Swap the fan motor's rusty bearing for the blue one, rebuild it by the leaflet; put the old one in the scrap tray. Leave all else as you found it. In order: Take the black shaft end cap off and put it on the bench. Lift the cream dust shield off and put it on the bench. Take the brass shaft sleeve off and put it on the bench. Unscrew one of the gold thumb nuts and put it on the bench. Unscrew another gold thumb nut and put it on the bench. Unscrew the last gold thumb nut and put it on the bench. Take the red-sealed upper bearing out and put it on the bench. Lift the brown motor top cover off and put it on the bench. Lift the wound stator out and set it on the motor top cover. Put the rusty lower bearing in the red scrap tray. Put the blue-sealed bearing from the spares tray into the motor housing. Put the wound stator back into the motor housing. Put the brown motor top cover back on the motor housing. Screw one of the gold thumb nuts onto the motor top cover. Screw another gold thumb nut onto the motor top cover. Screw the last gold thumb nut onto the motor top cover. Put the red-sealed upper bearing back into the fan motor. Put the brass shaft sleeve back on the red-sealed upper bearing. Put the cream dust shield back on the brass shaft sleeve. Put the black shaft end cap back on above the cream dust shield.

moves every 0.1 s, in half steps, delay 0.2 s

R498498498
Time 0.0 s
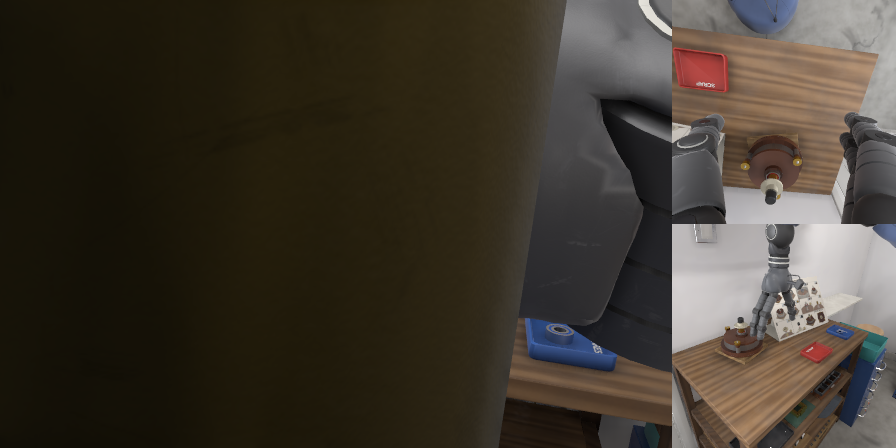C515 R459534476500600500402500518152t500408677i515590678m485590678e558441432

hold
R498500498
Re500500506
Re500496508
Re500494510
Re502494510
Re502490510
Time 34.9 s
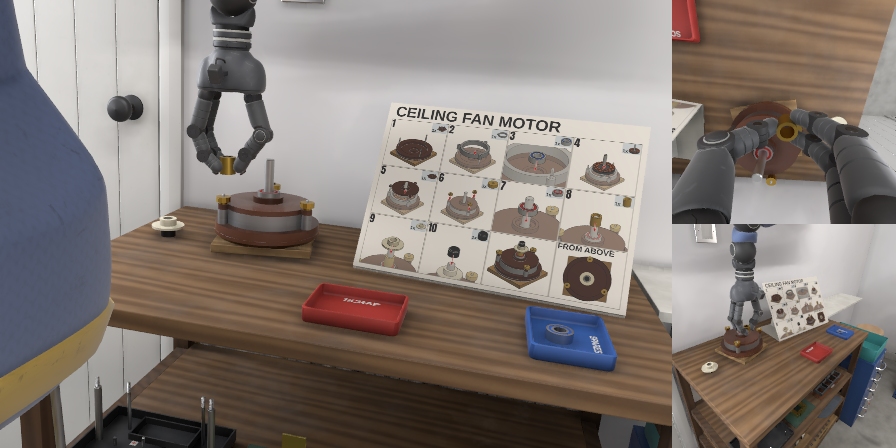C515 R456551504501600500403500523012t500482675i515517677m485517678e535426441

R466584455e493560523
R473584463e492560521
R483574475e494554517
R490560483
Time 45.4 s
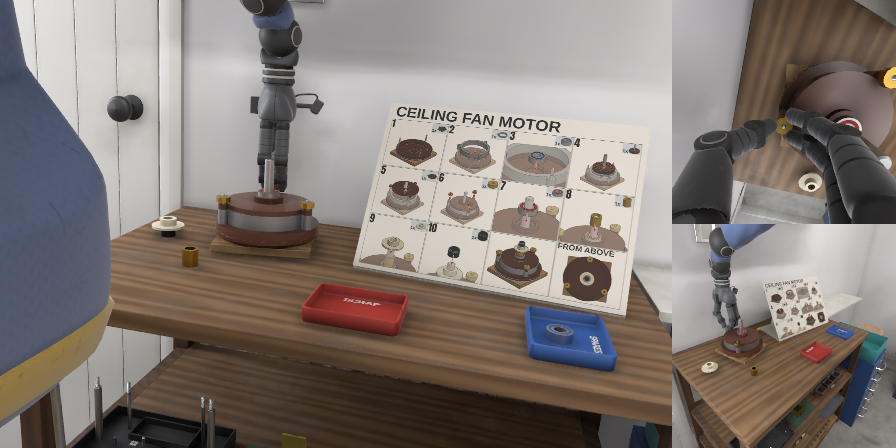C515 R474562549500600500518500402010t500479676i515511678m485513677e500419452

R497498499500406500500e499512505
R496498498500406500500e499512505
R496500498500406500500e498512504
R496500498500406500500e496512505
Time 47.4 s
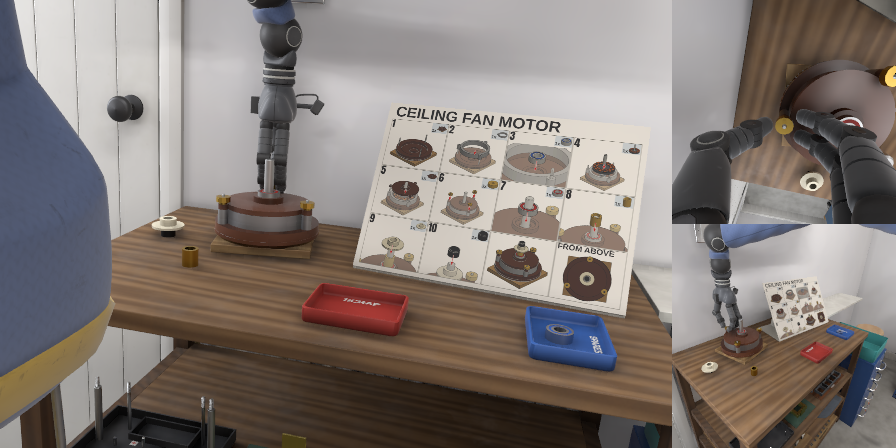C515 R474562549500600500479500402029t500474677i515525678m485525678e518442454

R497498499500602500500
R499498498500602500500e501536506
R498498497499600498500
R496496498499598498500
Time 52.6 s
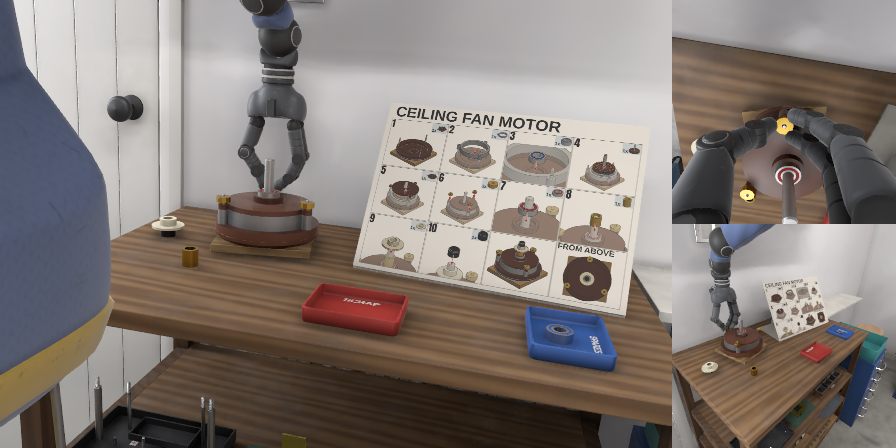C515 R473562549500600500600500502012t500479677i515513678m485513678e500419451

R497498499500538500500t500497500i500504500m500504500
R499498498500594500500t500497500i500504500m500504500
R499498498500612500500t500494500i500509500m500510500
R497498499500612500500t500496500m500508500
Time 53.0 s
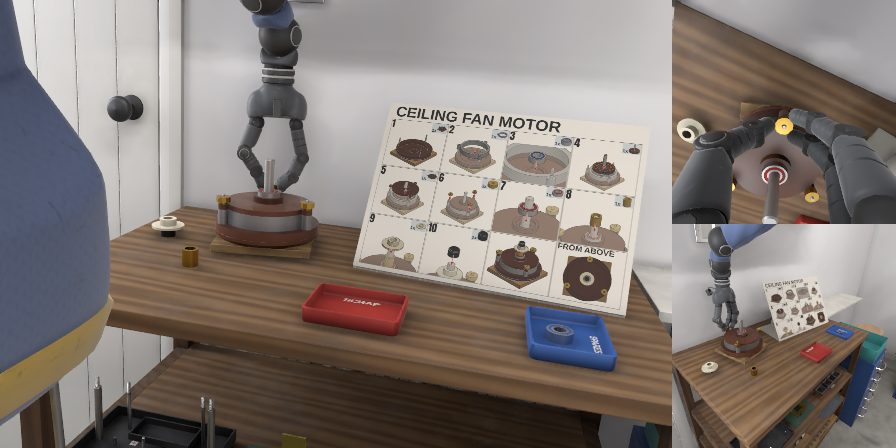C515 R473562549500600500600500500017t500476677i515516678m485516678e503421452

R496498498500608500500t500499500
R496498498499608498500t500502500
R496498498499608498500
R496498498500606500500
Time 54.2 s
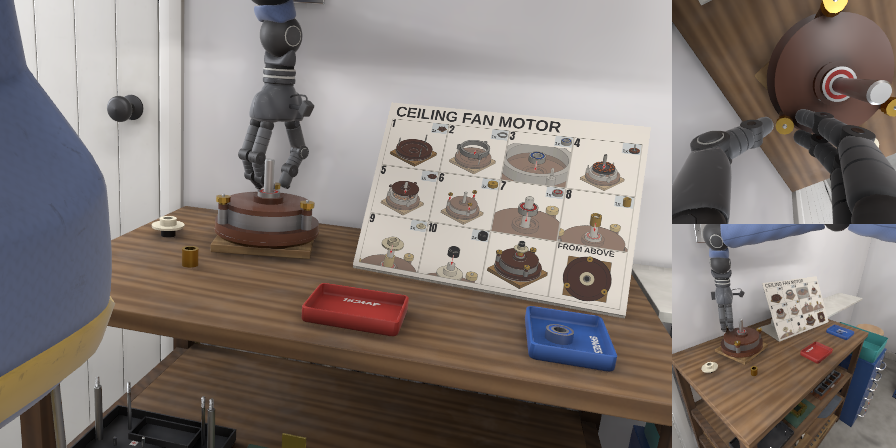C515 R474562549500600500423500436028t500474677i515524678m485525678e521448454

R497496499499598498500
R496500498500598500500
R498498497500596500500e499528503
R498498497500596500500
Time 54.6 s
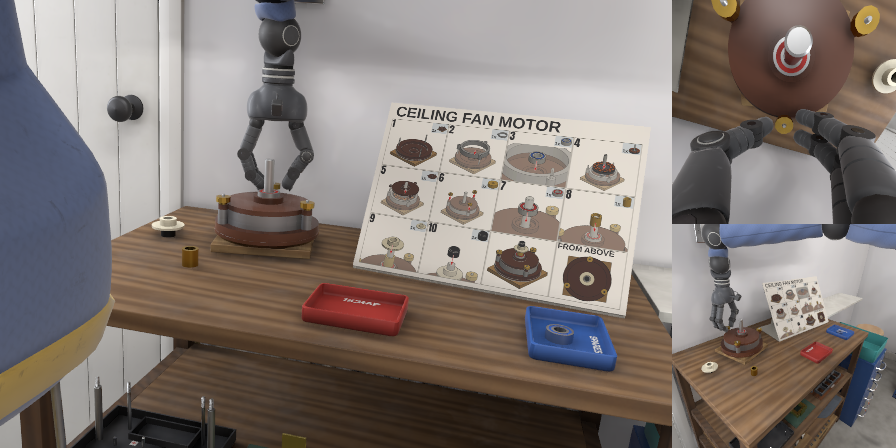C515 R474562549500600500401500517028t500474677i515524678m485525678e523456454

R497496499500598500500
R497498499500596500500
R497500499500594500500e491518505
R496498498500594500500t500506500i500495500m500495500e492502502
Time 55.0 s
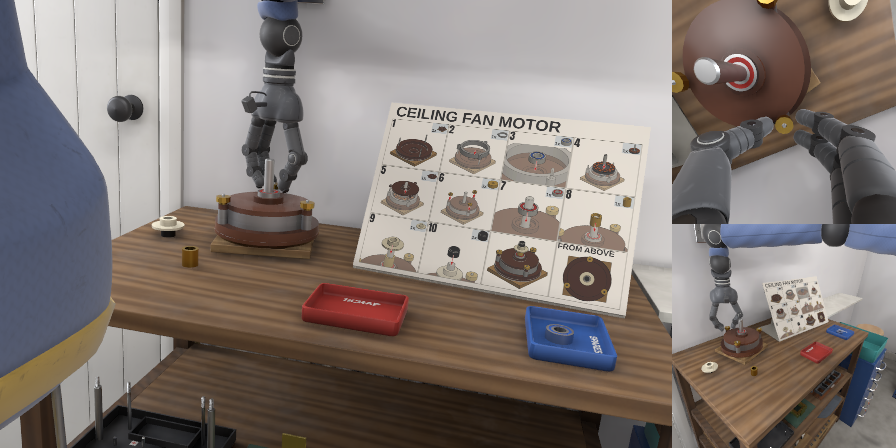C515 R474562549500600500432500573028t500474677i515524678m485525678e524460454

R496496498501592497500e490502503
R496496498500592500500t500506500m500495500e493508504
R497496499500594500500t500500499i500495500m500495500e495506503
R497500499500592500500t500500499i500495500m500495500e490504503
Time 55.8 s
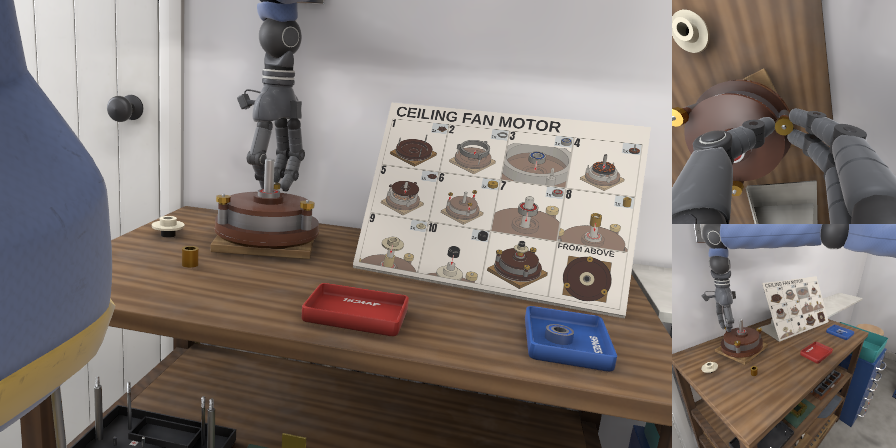C515 R473562549500600499552500585016t500477677i515515678m485516679e524462454

Rt500503499i500499499m500497499
Rt500507498i500496498m500493498
R497498499500474500500t500509497i500494497m500491497e487488505
R497498499500434500500i500493497m500493497
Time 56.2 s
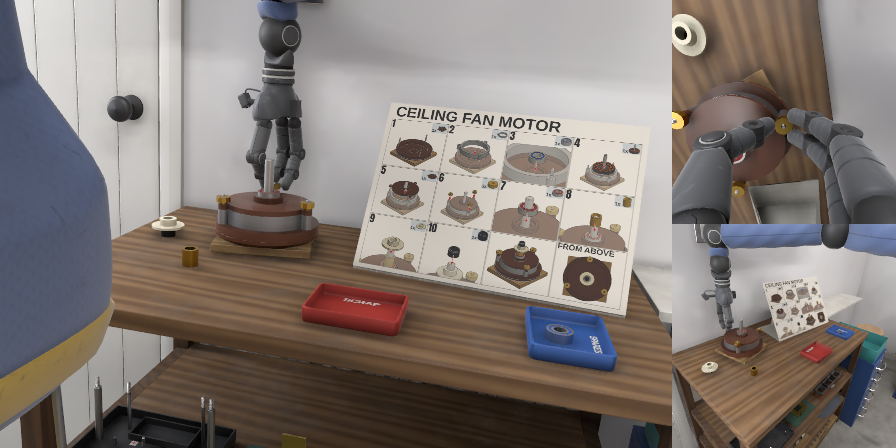C515 R473562549500600500553500585014t500477677i515514678m485515678e524462454

R496496498500410500500t500509497i500493497m500493497e487470501
R498496497500402500500t500510496i500492497m500493497
R499496498500402500500t500511496m500492497
R497496499500402500500t500511496i500491497m500491497
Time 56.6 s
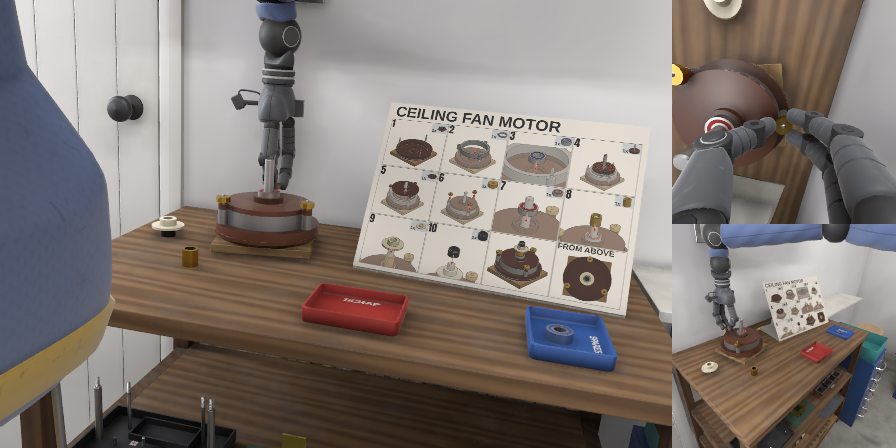C515 R473562549500600500494500600012t500478676i515513678m485513678e523455454

R499496498500402500500e483474503
R499496498500402500500
R497496499500400500500
R499496498500398500500
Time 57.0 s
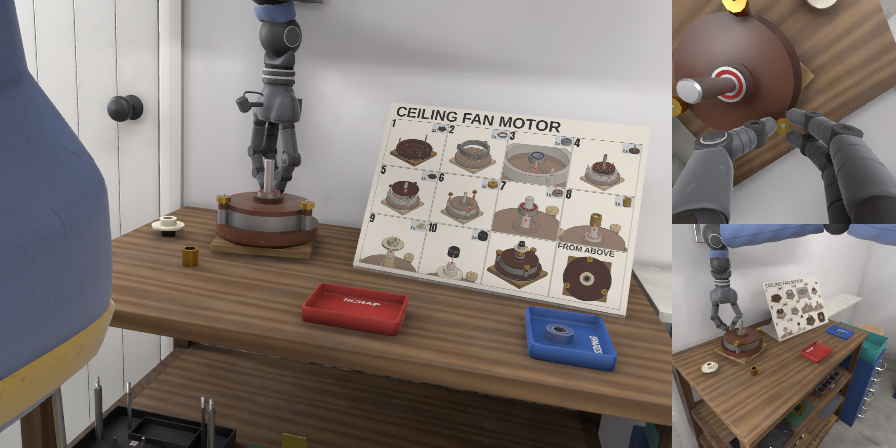C515 R473562549500600500427500568012t500478676i515513678m485513678e521448454

R499496498502398499500e479470503
R497496499502398499500
R497498499500398500500
R497498499500398500500e470468501
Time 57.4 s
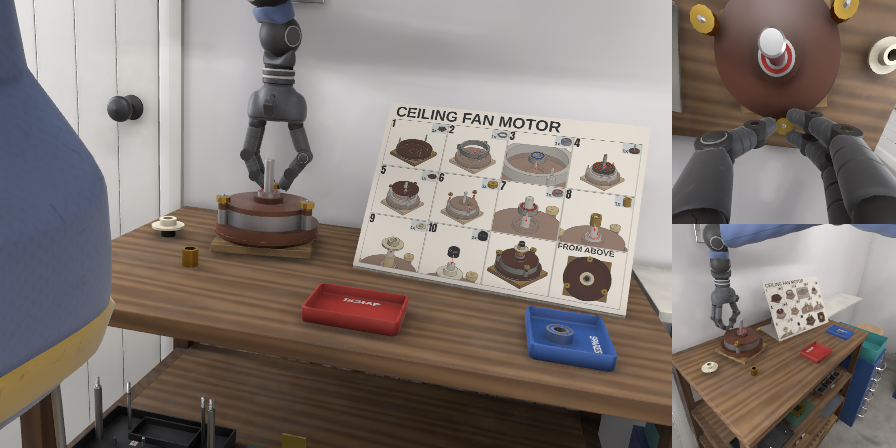C515 R474562549500600500400500507012t500479676i515513678m485513678e519443454

R497496499500394500500
R497496499502394499500
R497496499502394499500
R497498499500392500500e463468501
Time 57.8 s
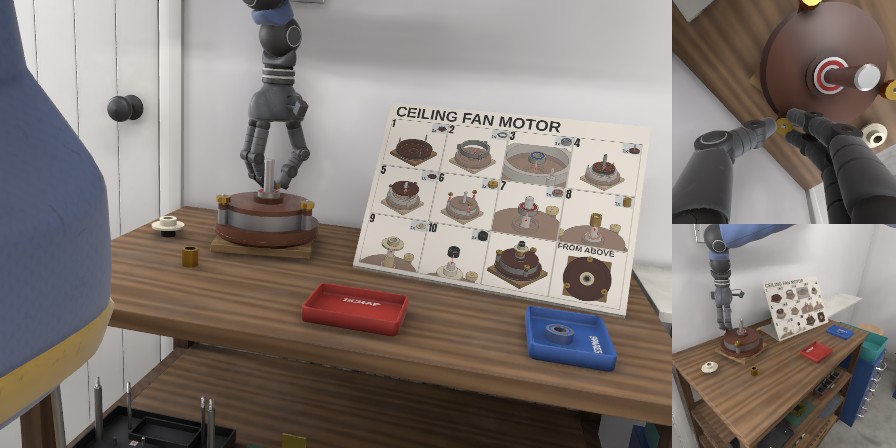C515 R474562549500600500425500433011t500479676i515513678m485513678e514435453

R497498499500392500500
R497498499500390500500
R497498499500392500500e460470499
R497496499501400502500
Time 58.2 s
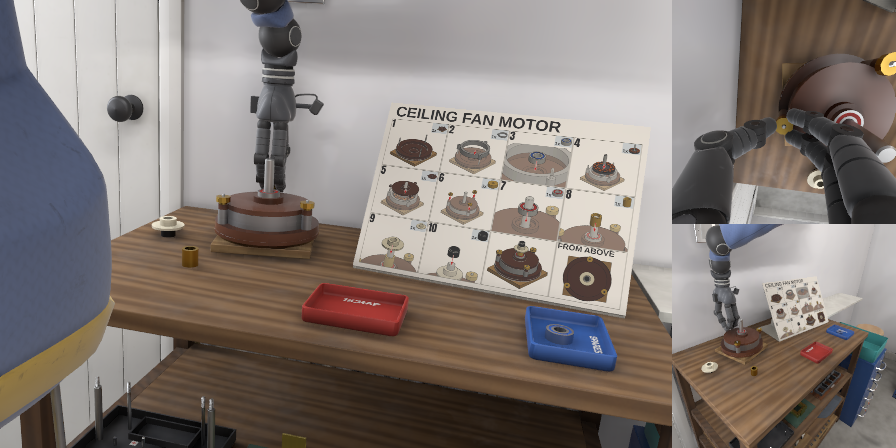C515 R474562549500600500499500400011t500479676i515513678m485513678e507426452

R497496499501404502500e475488501
R499498498502406499500e489502502
R499498498502406499500e498510504
R497498499500406500500e500512504
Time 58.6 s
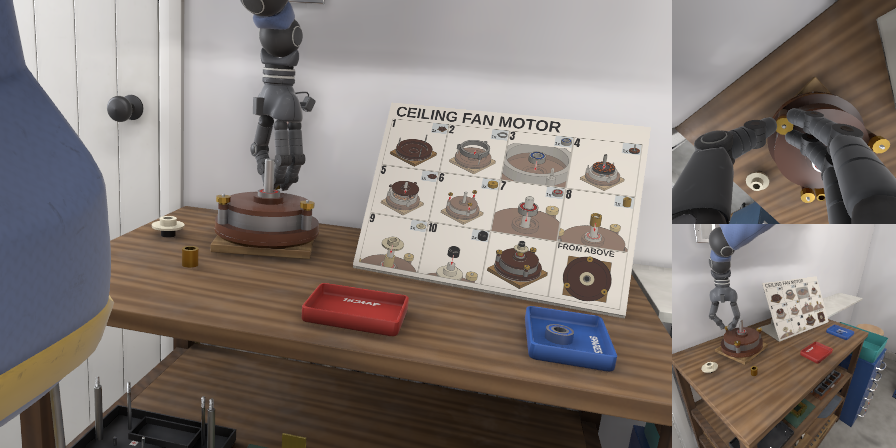C515 R473562549500600500575500434011t500479676i515513678m485513678e499419452

R497498499500406500500t500509497m500493497e499512505
R497498499500406500500t500504499i500497499m500497499e499512505
R497498499500406500500t500499500i500501500m500501500e499512505
R497498499500446500500t500498500i500502500m500502500e506518506
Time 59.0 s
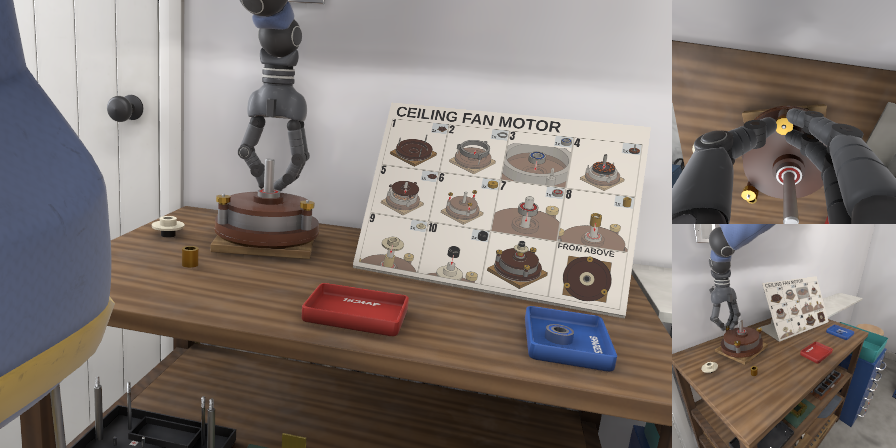C515 R473562549500600500600500500012t500479676i515513678m485513678e500419451

R497498499500530500500t500497500i500503500m500503500
R499498498500590500500t500496500i500504500m500504500
R499498498500612500500t500495500i500510500m500510500
R497498499500614500500t500498500
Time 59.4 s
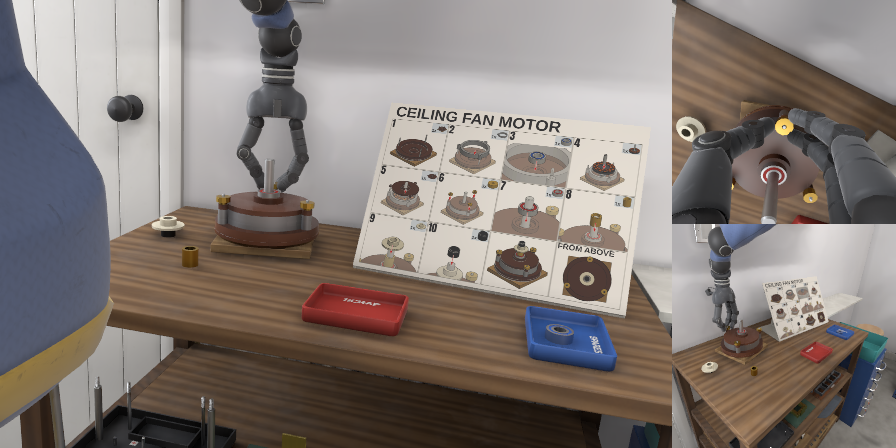C515 R473562549500600500600500492019t500475676i515516678m485517678e505423452

R499496498500610500500t500501500i500506500m500506500
R497498495499608498500
R498498497499606498500t500501500
R495498499500604500500
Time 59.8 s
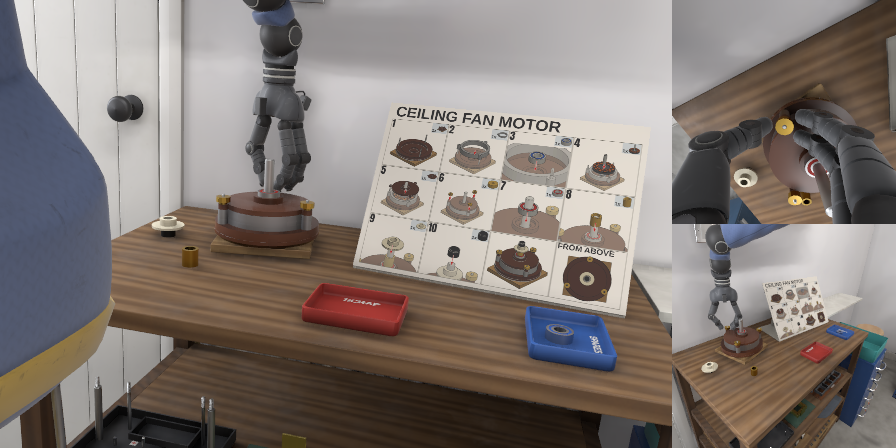C515 R474562549499600500567500425028t500474676i515524678m485525678e511430453

R497498499500604500500
R499498498499604498500e507544508
R497498499499602498500
R496498498500602500500
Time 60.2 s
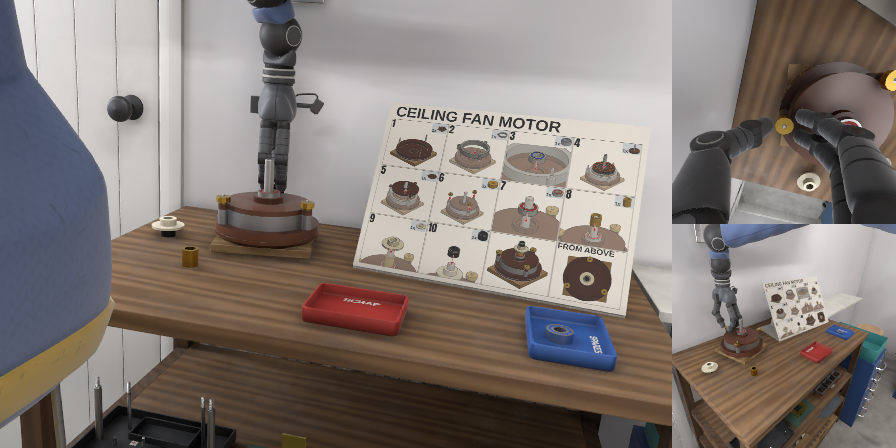C515 R474562549500600500483500401028t500474676i515524678m485525678e518441453

R498498497500600500500
R498498497500602500500e503534505
R496498498500600500500
R497498499499598498500
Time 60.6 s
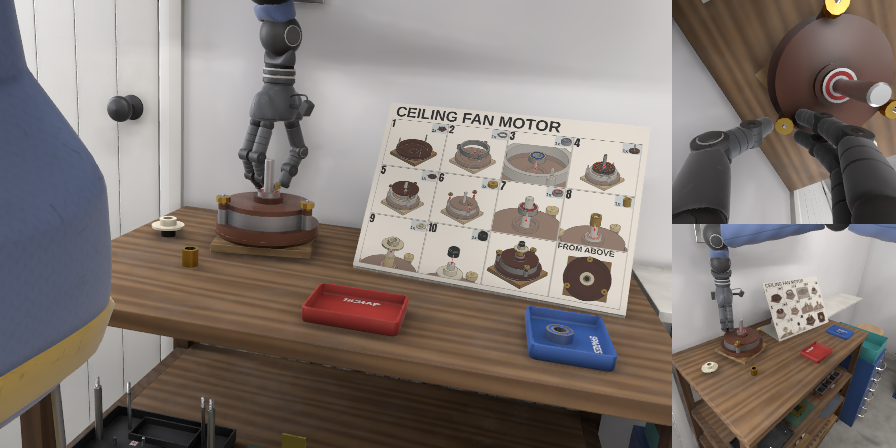C515 R474562549500600500418500443028t500474676i515524678m485525678e521449454

R497498499499598498500
R497498499500598500500
R499498498500598500500
R498498497500598500500e496528505
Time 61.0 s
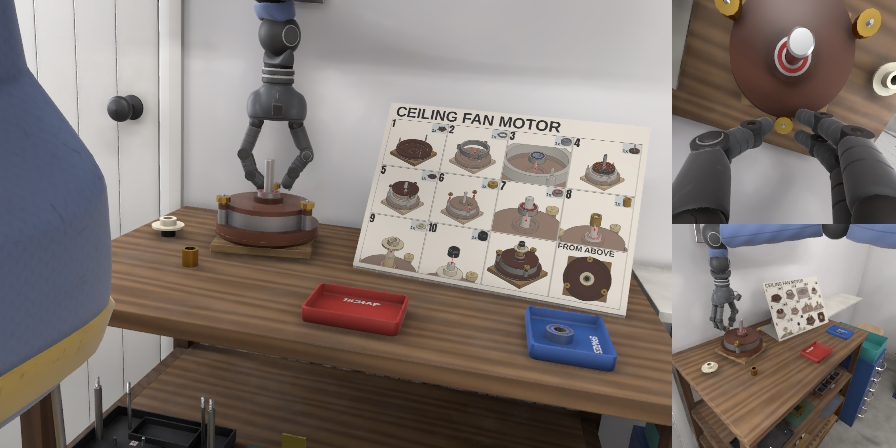C515 R474562549500600500401500515028t500474676i515524678m485525678e523456454

R496498498500598500500
R496498498500596500500
R496500498500594500500e491518505
R497498499500594500500t500505500i500494500m500494500e490504503
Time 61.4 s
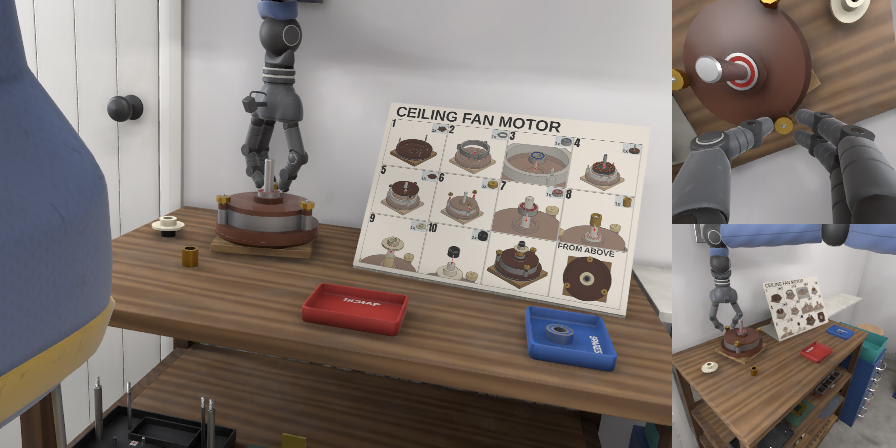C515 R474562549500600500430500572028t500474676i515524678m485525678e524460454

R496496498500594500500e491504505
R498496497500594500500m500494500e495508503
R499496498502594499500t500498500i500494500m500494500e495504503
R496500498499594498500i500494500m500494500e492510502
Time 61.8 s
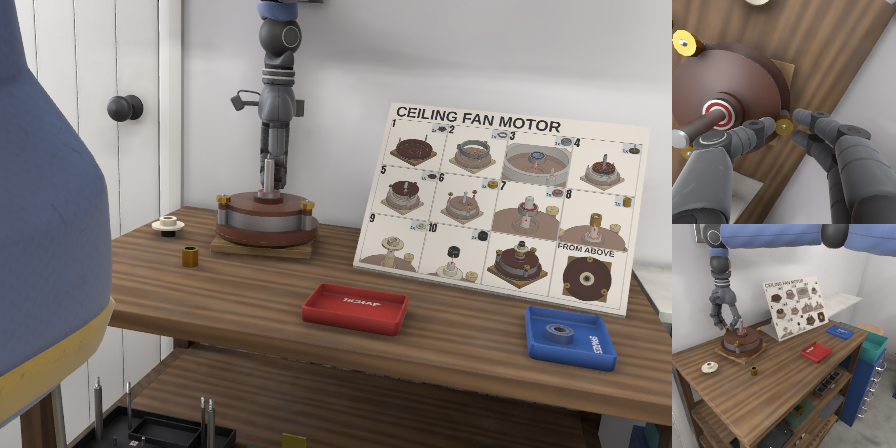C515 R473562549500600500496500600020t500477677i515520678m485520678e524462454

R497494499500572500500i500494500m500494500
R496500498500532500500i500494500m500499500e492504502
Rt500503499i500498499m500497499
Rt500507498i500496498m500495498
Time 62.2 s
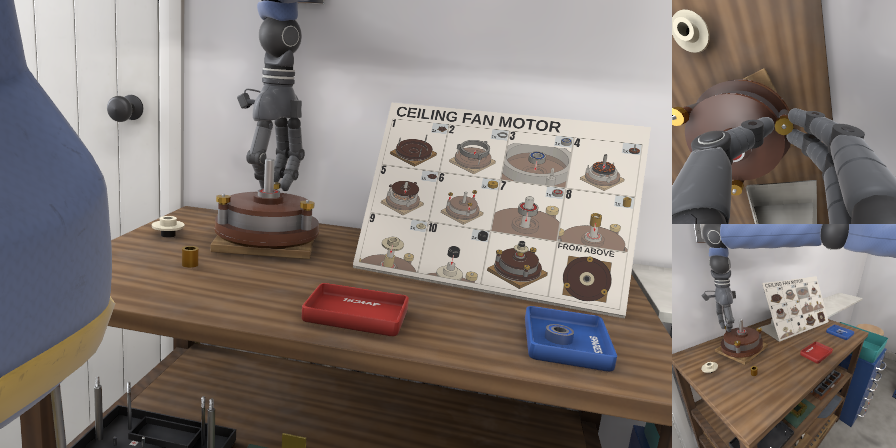C515 R473562549500600500552500585017t500475677i515514679m485515679e524462454

Rt500511496i500493496m500491496
R498496497500478500500t500511496i500491496m500490496e492490502
R499496498500438500500i500491496m500490496
R497494499500410500500
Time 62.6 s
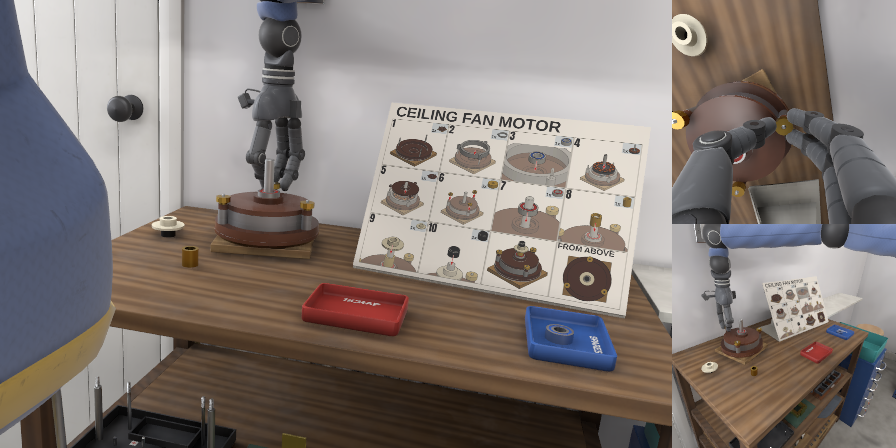C515 R473562549500600500547500588012t500479675i515513678m485514678e524460454

R498494497500402500500e486476504
R499496498500402500500
R499494498500404500500
R499494498500402500500e485476502
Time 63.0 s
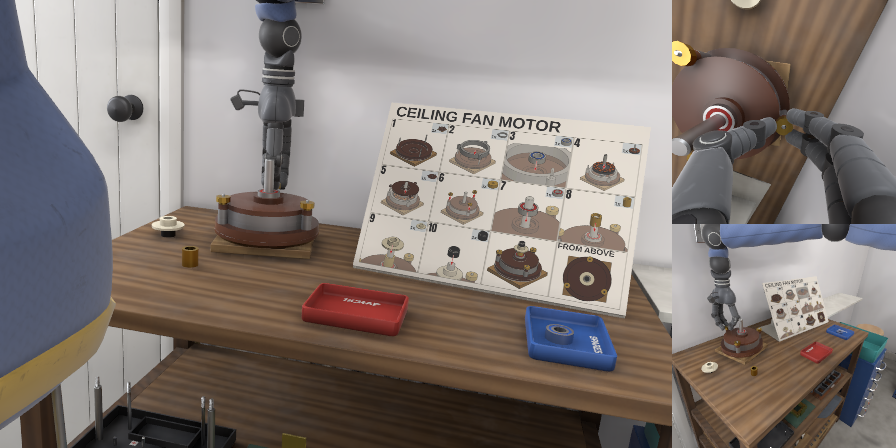C515 R473562549500600500477500597012t500479676i515513678m485513678e522454454

R499496498500400500500
R499494498500400500500e482472501
R499494498500400500500
R499496498500398500500e479470501
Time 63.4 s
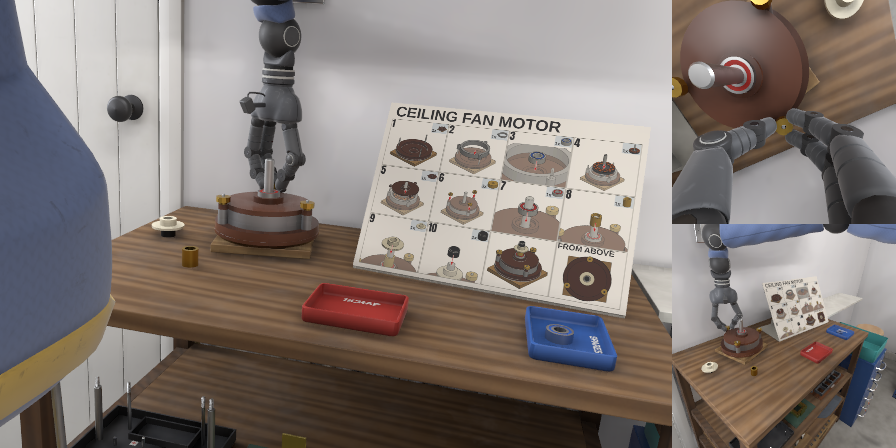C515 R473562549500600500422500563011t500479676i515513678m485513678e521449454

R497494499500396500500
R497496499500398500500
R497496499502398499500e477470500
R497496499502396499500
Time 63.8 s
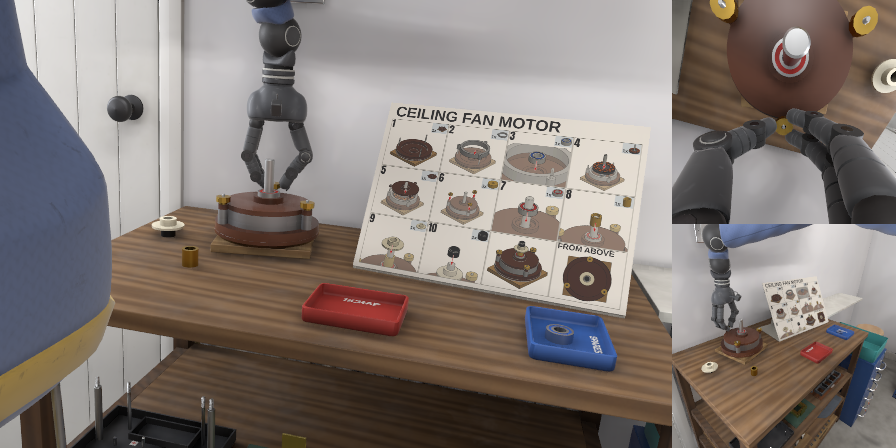C515 R474562549500600500401500489011t500479676i515513678m485513678e517441454

R497494499500392500500e468466501
R497496499500392500500
R497496499500392500500e465468500
R497496499500390500500
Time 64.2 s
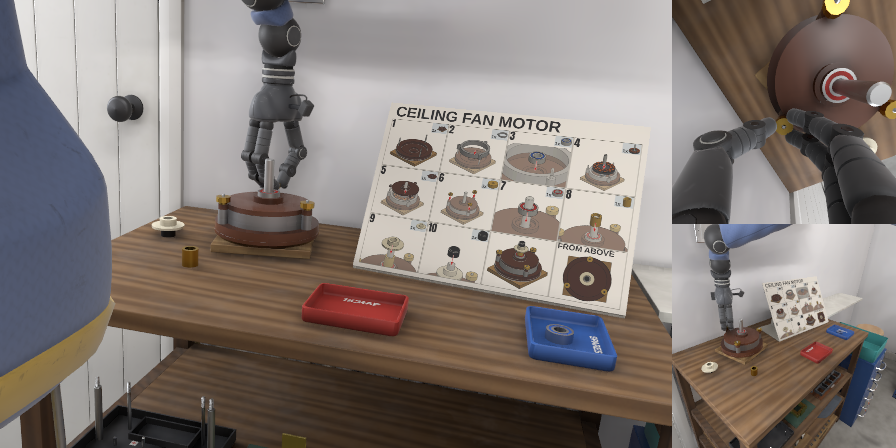C515 R474562549500600500447500415011t500479675i515513678m485513678e511431453

R497496499500390500500
R497496499501394502500e458468500
R497496499501398502500
R496496498500402500500e473490502
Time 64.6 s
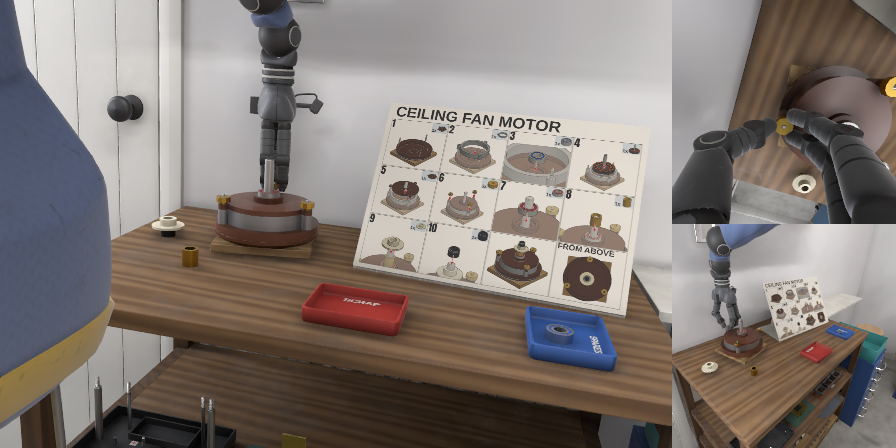C515 R474562549500600499528500404011t500479675i515513678m485513678e503422452

R497496499500406500500e490504503
R497496499500408500500e498508504
R496496498500408500500e498510504
R496496498500406500500t500509497i500492497m500492497e499510503
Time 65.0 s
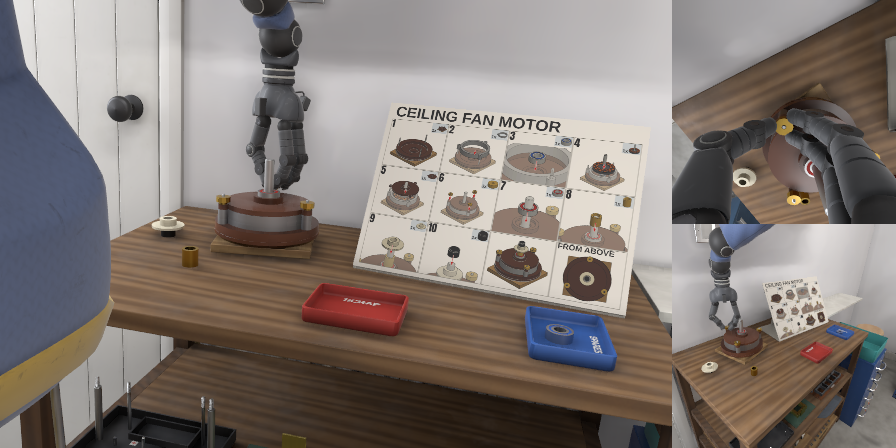C515 R473562549500600499580500440011t500479675i515513678m485513678e499419452

R496496498500406500500t500504499i500497499m500497499e498510504
R497496499500406500500t500499500i500501500m500501500e502512503
R497496499500440500500t500498500i500502500m500502500e508518505
R499498498500520500500t500497500i500503500m500503500
